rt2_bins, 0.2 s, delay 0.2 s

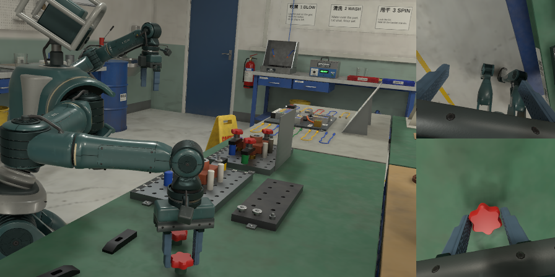R 127 -639 33, 0 0 -100, -97 24 0, 47. L 425 225 263, 0 0 -100, 0 -100 0, 110. Base. Camera -242 -1299 467, 52 82 -24, 85 -52 7

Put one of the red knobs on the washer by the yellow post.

0 139 137 145 128 128 142 169 128 128 128 128 128 128 0 128 128 128
